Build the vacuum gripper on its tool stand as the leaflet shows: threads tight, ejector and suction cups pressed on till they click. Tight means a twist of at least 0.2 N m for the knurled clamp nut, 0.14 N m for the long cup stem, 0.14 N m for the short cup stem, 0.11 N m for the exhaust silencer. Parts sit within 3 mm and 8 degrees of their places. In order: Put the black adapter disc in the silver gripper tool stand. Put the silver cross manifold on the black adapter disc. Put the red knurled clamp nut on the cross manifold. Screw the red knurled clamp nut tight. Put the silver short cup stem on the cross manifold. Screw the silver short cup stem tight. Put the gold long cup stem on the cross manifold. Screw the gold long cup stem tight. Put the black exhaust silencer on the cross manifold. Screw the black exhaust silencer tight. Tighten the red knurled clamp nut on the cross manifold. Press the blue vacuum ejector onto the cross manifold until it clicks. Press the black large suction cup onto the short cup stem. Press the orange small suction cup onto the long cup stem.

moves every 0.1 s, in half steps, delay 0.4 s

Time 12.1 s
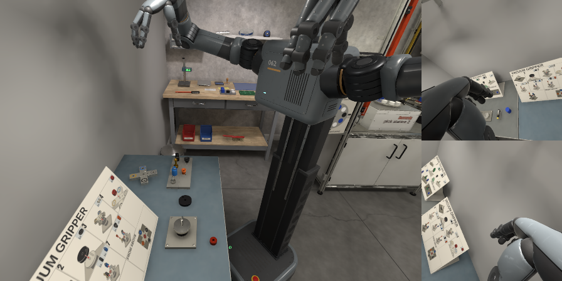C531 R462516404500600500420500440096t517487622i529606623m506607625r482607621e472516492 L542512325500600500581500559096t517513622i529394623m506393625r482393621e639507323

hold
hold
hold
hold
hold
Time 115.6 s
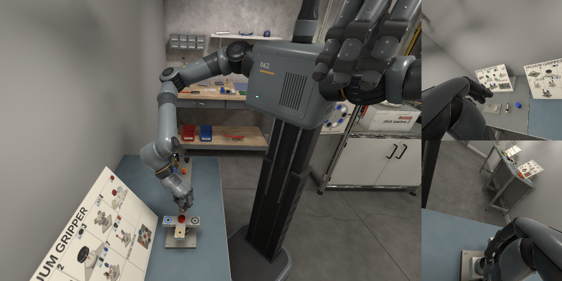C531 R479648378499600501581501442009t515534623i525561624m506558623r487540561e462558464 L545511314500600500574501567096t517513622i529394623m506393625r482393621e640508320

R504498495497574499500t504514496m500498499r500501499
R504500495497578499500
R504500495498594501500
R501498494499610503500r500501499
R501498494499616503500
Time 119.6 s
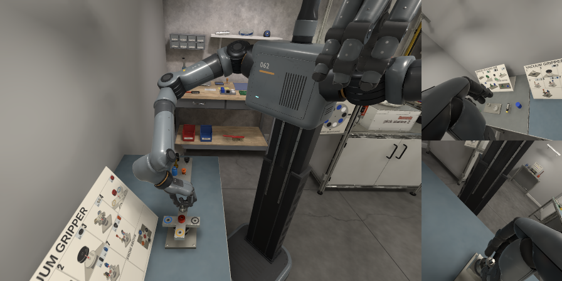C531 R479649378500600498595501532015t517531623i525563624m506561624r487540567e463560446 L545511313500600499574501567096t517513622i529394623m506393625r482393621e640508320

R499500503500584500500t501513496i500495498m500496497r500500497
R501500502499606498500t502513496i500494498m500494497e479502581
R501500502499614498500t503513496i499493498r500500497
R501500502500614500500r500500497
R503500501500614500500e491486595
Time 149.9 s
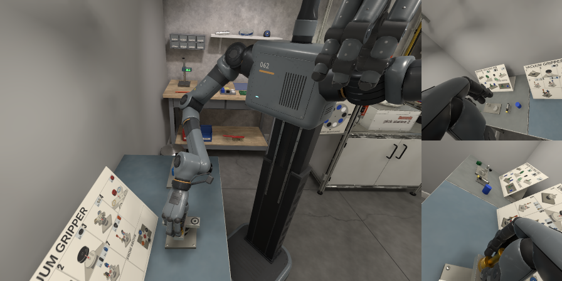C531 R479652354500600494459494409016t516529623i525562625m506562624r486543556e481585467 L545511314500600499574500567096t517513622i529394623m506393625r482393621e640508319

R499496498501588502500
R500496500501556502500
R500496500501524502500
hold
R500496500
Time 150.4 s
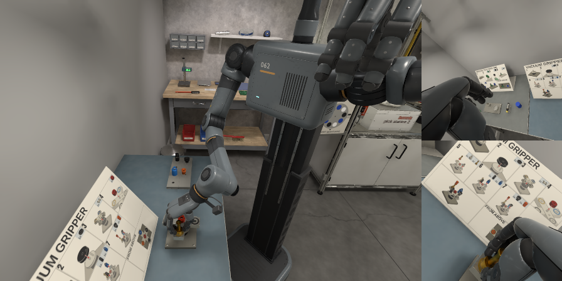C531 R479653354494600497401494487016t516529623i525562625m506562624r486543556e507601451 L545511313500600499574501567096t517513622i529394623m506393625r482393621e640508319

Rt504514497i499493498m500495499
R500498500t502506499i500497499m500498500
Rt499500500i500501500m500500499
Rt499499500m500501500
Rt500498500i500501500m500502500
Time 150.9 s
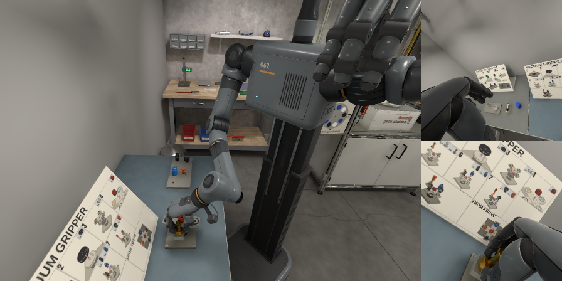C531 R479653354494600499400494505016t516529624i525562625m506562624r486543556e512601444 L545511313500600499574501567096t517513622i529394623m506393625r482393621e640508319

R500500500i500502500m500502500
Rt500497500i500504500m500504500
Rt500495500i501507500m500507500r500498504
Rt500496500r500497506
Rr500498507
Rt501500500r500499506
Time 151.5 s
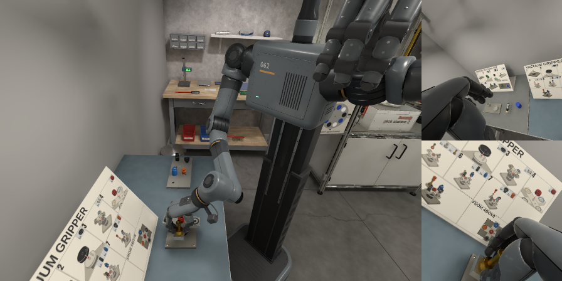C531 R479652354493600499400493505022t516526624i525565625m506564625r486543556e512600443 L545511313500600499574501567096t517513622i529394623m506393625r482393621e640508319

Rr500500504
Rr500500503
hold
R500498500
R497474499501500494500
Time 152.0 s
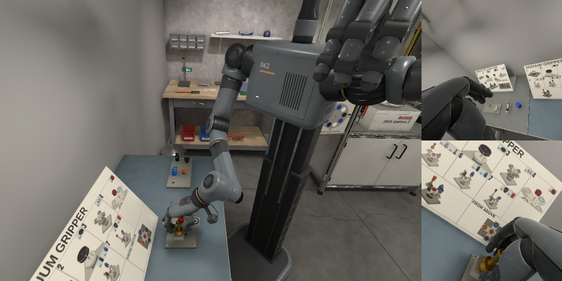C531 R479653354493600499400493505032t516522624i526571625m506571625r487540565e512600443 L545511313500600499574501567096t517513622i529394623m506393625r482393621e640508319

R496442498502500489500t500503500i500498500m500498500e488496496
R497446499502478489500t500503499m500499499e472496516
R498476501504446495500t500507498i500496499m500497499r500500499e449494546
R498496501502416499500t500502500i500497500m500497500r500499500e435486572
R500500500500394500500t500504500i500497500m500498500r500500499
R501500502499384498500t501508498i500496499m500496499r500500497e418462583
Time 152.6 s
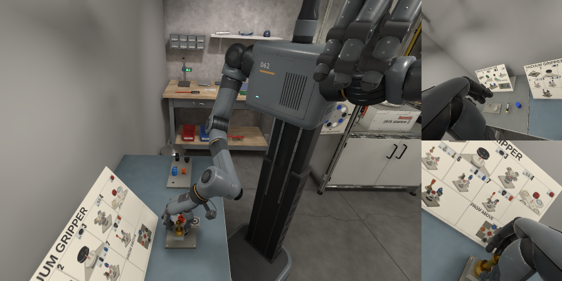C531 R479647354497600499400497505031t517523624i526571625m506571625r487540567e511600443 L545511313500600499574501567096t517513622i529394623m506393625r482393621e640508319

R502500503499380498500t500499500i500499500m500499500r500500501
R503500501499380498500i500501500
R500500500499382498500t499495501m500501501r500500502e397406518
R497498499499392498500
R496496501499406498500t500499500
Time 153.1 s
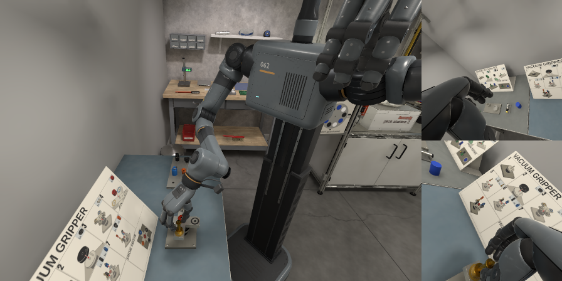C531 R479643354499600501426500432020t517529623i525566625m506567624r487540565e493595460 L545511314500600499574501567096t517513622i529394623m506393625r482393621e640508319

R498498501501414497500
R497500502501416497500e463436443
R497498499501418497500
R500498500501412497500
R502498499502398499500
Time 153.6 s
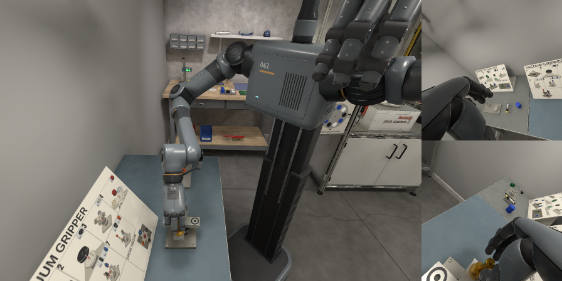C531 R479643353498600500520501402024t517526623i525567625m506567625r487540567e469572463 L545511313500600499574501567096t517513622i529394623m506393625r482393621e640508319

R501498497502388499500t500503500i500497500m500497500
R501498497501382497500t500504500i500495500m500495500
R502498499502380499500t500504500m500495500
R502498499503380501500t500504500i500495500m500495500
R500498500503384501500t500503500i500495500m500495500e565480395
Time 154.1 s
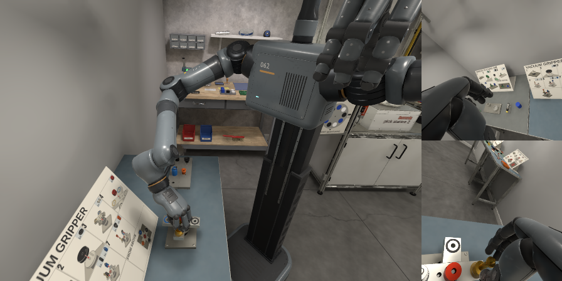C531 R479643354498600500585501448024t517526623i525567625m506567625r487540567e465563445 L545511314500600499574501567096t517513622i529394623m506393625r482393621e640508319

R498498501503400501500t500503500i500495500m500495500
R498498501501430502500t500499500m500495500
R498498501501492502500t500504499i500497499m500499499
R498500501501550502500t500510497i500495498m500498498r500500497
R498500501501590502500t501514496i500494497m500496497e453506560
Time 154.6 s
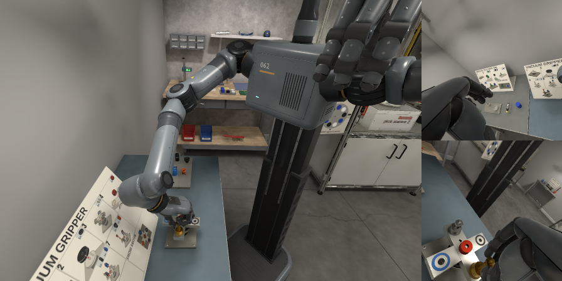C531 R479643354501600499586500552013t517531623i525561625m506560625r487540567e479561416 L545511313500600499574501567096t517513622i529394623m506393625r482393621e640508319

R501500502500610500500t502514496i499493497m500495497r500500497
R501500502500618500500r500500497
R501498502499618498500r500500497e447510616
R500498500499618498500r500500497
R502500499499616498500r500500497
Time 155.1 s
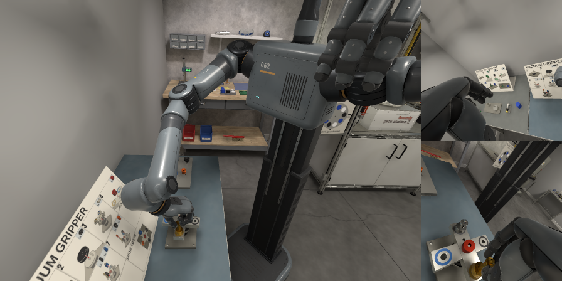C531 R479643353499600499589501546010t516532623i525559625m506558624r487540564e478561417 L545511313500600500574501567096t517513622i529394623m506393625r482393621e640508319

R500500500497604499500
R502500499497590499500r500501497e496510577
R502500499497584499500e512530566
R502498496497584499500
R502498496497584499500t503512496r500501499
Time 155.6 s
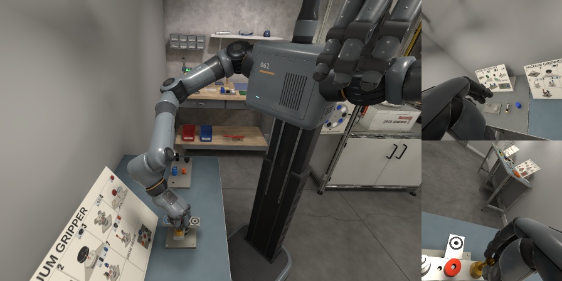C531 R479643354499600501582501443009t516533623i525560624m506558624r487540560e465564446 L545511314500600500574501567096t517513622i529394623m506393625r482393621e640508319

R502498496498592501500
R502498496498606501500
R499498496498616501500
R499498496499618503500
R499498496501618504500
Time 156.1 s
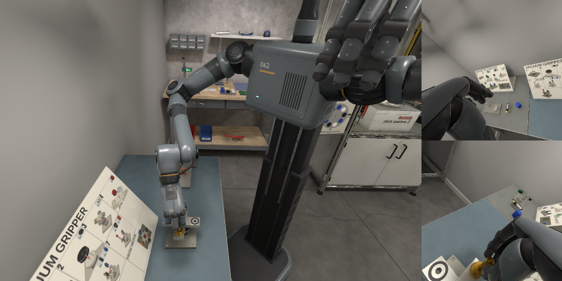C531 R479643354500600501516501401009t516533623i525560624m506558624r487541557e469572463 L545511314500600499574501567096t517513622i529394623m506393625r482393621e640508319

R498498497501618504500e588550423
R498498497499610503500t502507498i500497499m500498499
R498498497501594502500t500501500i500501500m500501500
R499498498501564502500t500499500
R501498497501530502500i500502500m500502500
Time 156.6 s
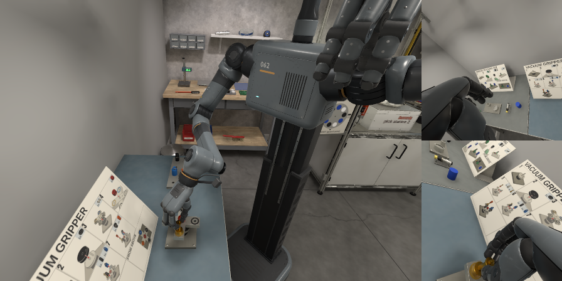C531 R479644354501600500423501436010t516532623i525559624m506557624r487542557e494595460 L545511314500600499574501567096t517513622i529394623m506393625r482393621e640508319

Rt501499500i500503500m500502500
R500498500t501498500i500504500m500503500
Rt501496500i500504501m500504500
Ri500503500m500503500
R500500500501488502500t500499500i500503500m500504500r500499503
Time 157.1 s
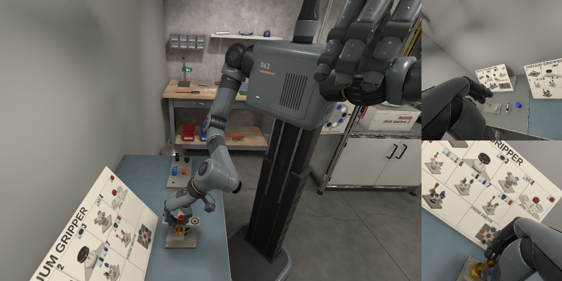C531 R479644354501600500400501502014t516530623i525560624m506559624r487542557e508600444 L545511313500600500574501567096t517513622i529394623m506393625r482393621e640508319

R500500500501460502500r500499505e468496535
R500500500500428500500m500503500r500498506
R501500502500402500500r500499506
R502500503500388500500r500500505e421466583
R502500503499384498500
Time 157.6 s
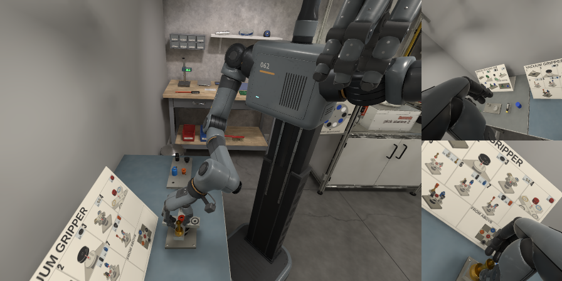C531 R479644354500600500400500498022t517526623i525565624m506564624r487542557e508600444 L545511313500600499574501567096t517513622i529394623m506393625r482393621e640508319

R501500502499382498500
R502500499499380498500r500500501e399412528
R500496500499388498500
R498496501499400498500
R497498502501410497500
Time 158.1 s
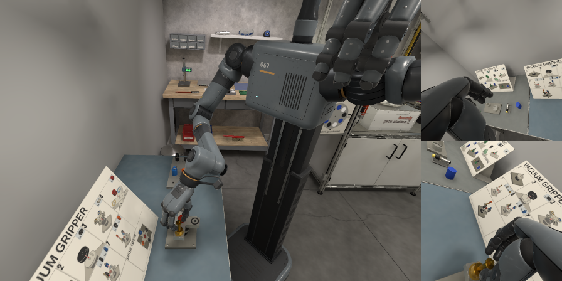C531 R479644354499600501437500422024t517527623i525566624m506567624r487540566e490593462 L545511314500600499574501567096t517513622i529394623m506393625r482393621e640508319

R497498502501416497500e455426446
R498496501501418497500
R502498499501416497500
R502496499501406497500
R502498499501390497500t500501500
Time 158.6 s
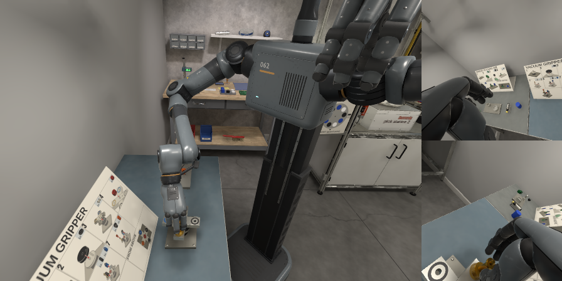C531 R479644354498600500531501405024t517527623i525566624m506567624r487540567e467568461 L545511314500600499574501567096t517513622i529394623m506393625r482393621e640508319

R502498499501382497500t500505500i500496500m500496500
R502498499502382499500
R502496499503382501500t500504500i500496500
R502496499503382501500t500504500i500496500m500496500e563480389
R503496501503394501500t500504500i500496500
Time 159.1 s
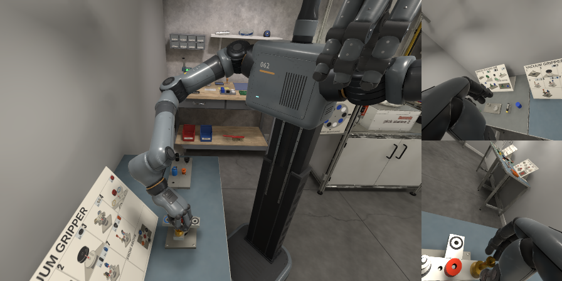C531 R479643354499600499592501460023t517527623i525566624m506567624r487540567e466563442 L545511314500600499574501567096t517513622i529394623m506393625r482393621e640508319

R500498500501412502500t500499500i500496500m500496501
R500498500500464500500i500501500m500496501
R501498502500528500500t500503499i500499500m500500499
R501500502501578502500t501510498i500496499m500498498r500500498e462506547
R498502501500604500500t501515496i499493498m500497497r500500497
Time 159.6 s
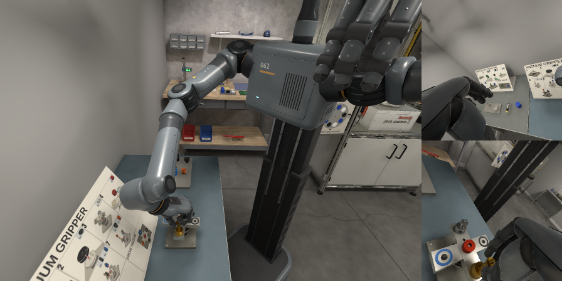C531 R479643354500600499580500560013t517532624i525561625m506561624r487540567e480560414 L545512313500600499574500567096t517513622i529394623m506393625r482393621e640508319

R501502502499616498500t502516495i499492497m500495498e437512601
R501500502499618498500r500500497
R503500501499618498500r500500497
R503500501499618498500m500495498e465504614
R502500499499608498500t504513496i499491497r500500497
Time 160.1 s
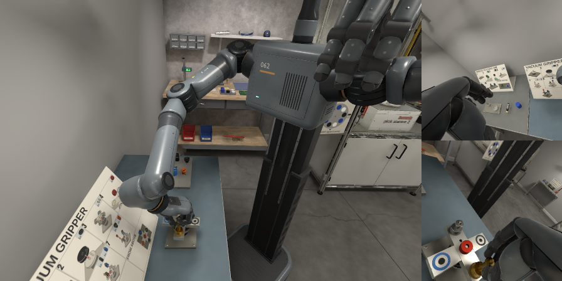C531 R479643353499600499594501534010t516533623i525560625m506559624r487540565e476562420 L545511313500600500574501567096t517513622i529394623m506393625r482393621e640508319

R502500499497596499500
R503500498497586499500e506524570
R503500498497584499500r500501497
R502498496497584499500e540566557
R502498496497586499500
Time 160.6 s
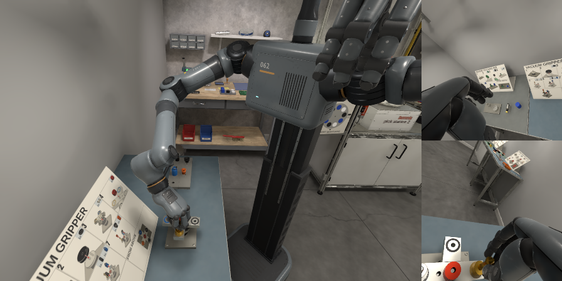C531 R479643354499600501575501434009t516534623i525560625m506559624r487540561e465563449 L545511314500600500574501567096t517513622i529394623m506393625r482393621e640508319

R502500496498600501500
R501500494499612503500t503514496r500502499
R499498496499618503500
R499498496499620503500e598574452
R497500495499618503500
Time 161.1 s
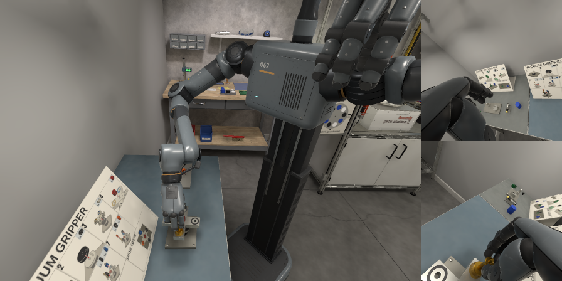C531 R479643354500600500505500400009t517533623i525560625m506558623r487541557e472575464 L545511314500600499574501567096t517513622i529394623m506393625r482393621e640508319

R497500495499614503500t502511497i500495498m500498499
R498498497501600502500t501504499i500499500m500499500e566518415
R498498497501578502500t501500499i500502500m500501500
R498498497502544503500t501499500i500502500m500502500
Rt501500500i500503500m500502500
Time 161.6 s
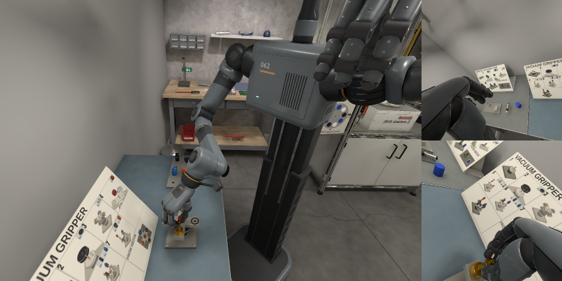C531 R479644354501600500415500447010t516532624i525559624m506557623r486543556e497597458 L545511314500600499574501567096t517513622i529394623m506393625r482393621e640508319

Rt500499500i500504500m500503500
Rt501497499i501505500m500505500r500499502
Ri500505500m500505500r500499505
Rm500504501r500499505
R500502500502480499500m500503501r500499505
